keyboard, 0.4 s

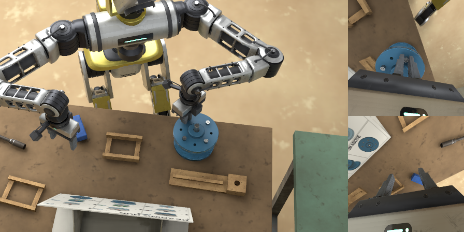R -257 1504 849, 0 100 0, -87 0 49, 65. L 130 1569 983, -1 100 0, 70 0 72, 12. Base. Camera 2466, 5 84 53, 100 -6 0

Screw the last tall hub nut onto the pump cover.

L> e46 x12
